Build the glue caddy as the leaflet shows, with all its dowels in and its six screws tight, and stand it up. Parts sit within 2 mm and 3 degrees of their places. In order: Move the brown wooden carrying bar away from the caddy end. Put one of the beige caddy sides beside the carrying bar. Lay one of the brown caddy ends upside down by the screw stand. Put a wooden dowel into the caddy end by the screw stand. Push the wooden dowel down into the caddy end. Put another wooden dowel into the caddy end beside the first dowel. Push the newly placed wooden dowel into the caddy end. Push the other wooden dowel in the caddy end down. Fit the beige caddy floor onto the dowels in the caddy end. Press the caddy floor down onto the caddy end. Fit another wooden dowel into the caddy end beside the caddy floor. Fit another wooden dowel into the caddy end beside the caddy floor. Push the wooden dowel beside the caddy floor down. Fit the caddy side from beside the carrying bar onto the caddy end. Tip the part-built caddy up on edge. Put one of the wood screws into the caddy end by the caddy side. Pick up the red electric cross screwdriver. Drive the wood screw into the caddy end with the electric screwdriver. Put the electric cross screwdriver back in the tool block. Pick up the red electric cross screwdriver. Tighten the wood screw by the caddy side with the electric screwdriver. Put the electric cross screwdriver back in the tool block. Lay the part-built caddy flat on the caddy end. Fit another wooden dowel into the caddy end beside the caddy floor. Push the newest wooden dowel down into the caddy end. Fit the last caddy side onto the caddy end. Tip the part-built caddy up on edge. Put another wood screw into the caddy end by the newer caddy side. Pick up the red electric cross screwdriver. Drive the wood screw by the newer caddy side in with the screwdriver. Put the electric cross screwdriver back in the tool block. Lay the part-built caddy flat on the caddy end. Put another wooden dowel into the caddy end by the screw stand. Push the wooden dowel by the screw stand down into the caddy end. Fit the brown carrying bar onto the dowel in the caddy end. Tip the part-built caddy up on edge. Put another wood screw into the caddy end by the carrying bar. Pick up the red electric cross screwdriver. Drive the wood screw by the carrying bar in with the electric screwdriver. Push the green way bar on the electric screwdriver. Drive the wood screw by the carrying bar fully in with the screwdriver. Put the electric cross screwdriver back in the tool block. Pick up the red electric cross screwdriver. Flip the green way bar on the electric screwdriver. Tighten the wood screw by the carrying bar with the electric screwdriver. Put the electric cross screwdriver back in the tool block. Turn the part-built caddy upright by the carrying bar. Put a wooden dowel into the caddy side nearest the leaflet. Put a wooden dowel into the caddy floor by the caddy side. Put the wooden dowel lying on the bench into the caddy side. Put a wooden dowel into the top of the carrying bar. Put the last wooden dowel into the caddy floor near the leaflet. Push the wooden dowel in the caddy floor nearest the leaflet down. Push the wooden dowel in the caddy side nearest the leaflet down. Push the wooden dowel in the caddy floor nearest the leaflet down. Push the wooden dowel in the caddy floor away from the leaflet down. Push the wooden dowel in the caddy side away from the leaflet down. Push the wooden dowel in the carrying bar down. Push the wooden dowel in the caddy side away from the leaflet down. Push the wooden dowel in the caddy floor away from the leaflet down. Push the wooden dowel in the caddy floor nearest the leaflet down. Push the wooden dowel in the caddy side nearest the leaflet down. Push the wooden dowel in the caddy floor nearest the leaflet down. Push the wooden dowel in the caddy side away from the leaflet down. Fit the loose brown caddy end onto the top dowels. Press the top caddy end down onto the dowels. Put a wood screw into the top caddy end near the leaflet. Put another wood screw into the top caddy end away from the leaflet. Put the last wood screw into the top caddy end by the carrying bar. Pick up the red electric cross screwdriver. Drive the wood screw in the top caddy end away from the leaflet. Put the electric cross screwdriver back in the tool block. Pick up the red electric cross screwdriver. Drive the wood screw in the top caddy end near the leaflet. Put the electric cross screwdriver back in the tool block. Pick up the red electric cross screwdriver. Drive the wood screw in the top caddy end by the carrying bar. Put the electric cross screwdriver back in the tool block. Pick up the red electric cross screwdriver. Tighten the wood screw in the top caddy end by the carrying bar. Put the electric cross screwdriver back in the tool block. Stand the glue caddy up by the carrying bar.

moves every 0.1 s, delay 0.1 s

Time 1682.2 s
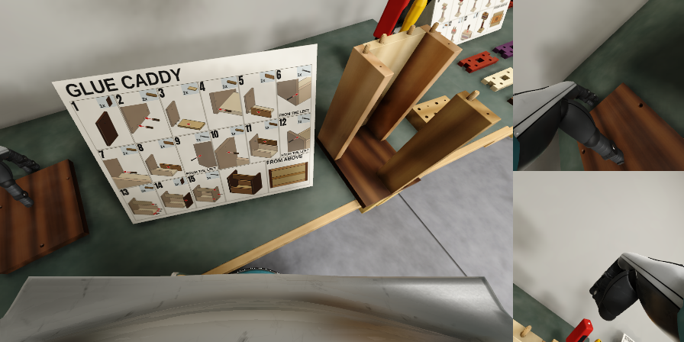C562 R575530359472576558467435569000t521544580i518546624m506544574e622561273 L370617305510598483550480416096t515512623i521394624m504393626e373562219 E500562

L498500517501503501500 B496490514
L499500514501503500500 B497492512
L499500511 B497493509
L499500508500501500500 B498495506
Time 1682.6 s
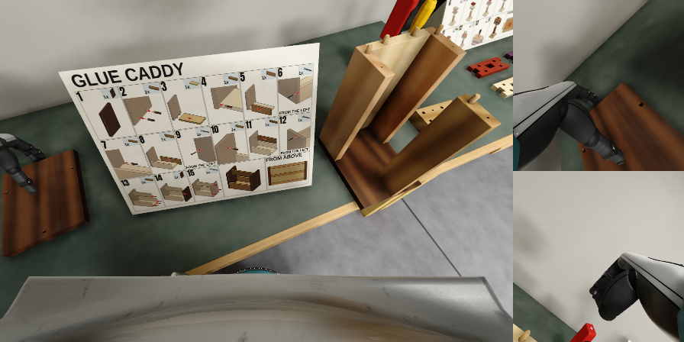C562 R575528359473576558468436569000t521544580i518546624m506544574e620559272 L368616314509598483546481413096t515512623i521394624m504393626e368558228 E500562

L500500504
hold
hold
hold
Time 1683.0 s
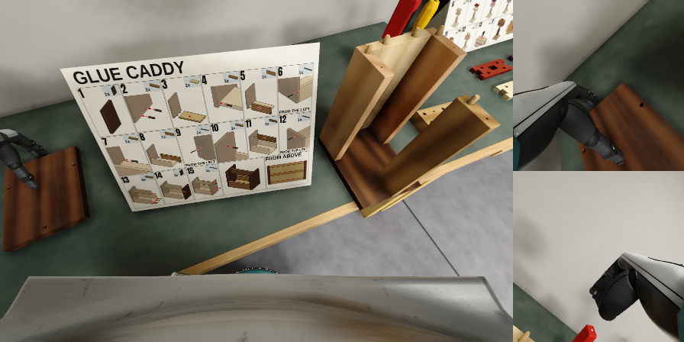C562 R579525356473576558468435569000t521544580i518546624m506544574e624556268 L372613313509598483545481413096t515512623i521394624m504393626e372553227 E500562

hold
hold
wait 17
L503501499
L507502497
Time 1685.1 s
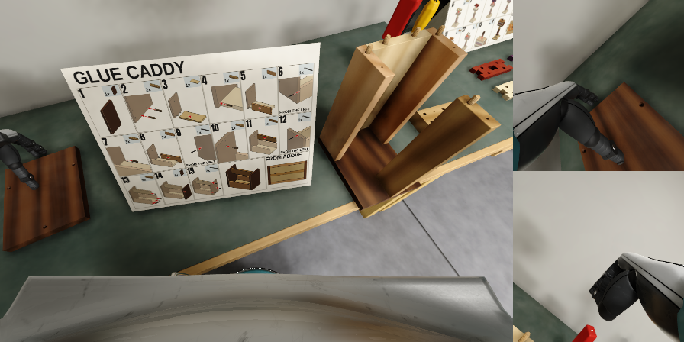C561 R575528359473576559468435570000t521544580i518546624m506544574e620559272 L368616317509598483544481412096t515512623i521394624m504393626e367556231 E500562

L509501492
L509500486
L508500484
L508500483m500501500
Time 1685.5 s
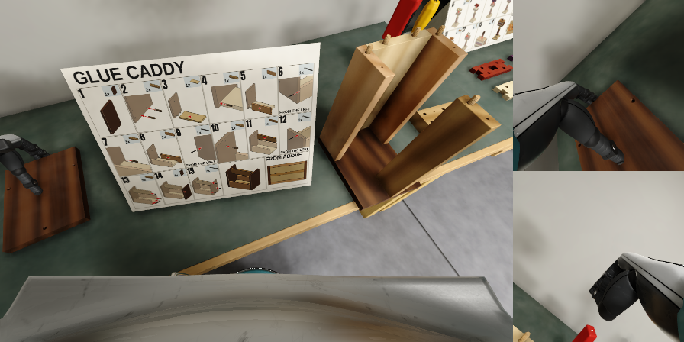C561 R575528359473576559468435569000t521544580i518546624m506544574e620559272 L372616312509598483545481412096t515512623i521393624m504392625e369559226 E500562

L508499483i500502501
L508500483m500502500
L507500484i500503501
L506500484
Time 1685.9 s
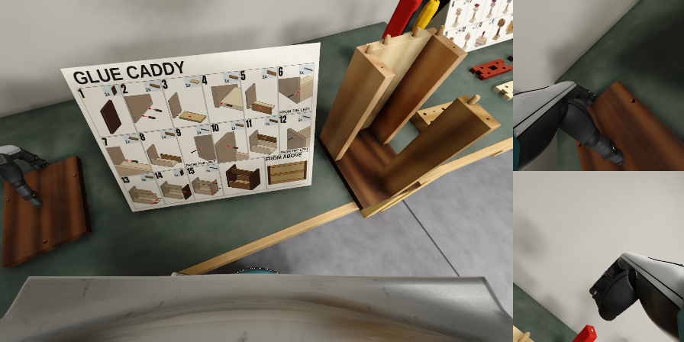C561 R575528359473576559468435569000t521544580i518546624m506544574e620559272 L375616306509598483545481412096t515512623i521393624m504393625e371562221 E500562

L507501485m500502500
L508501485m500501500
L509501484
L509501484m500499500
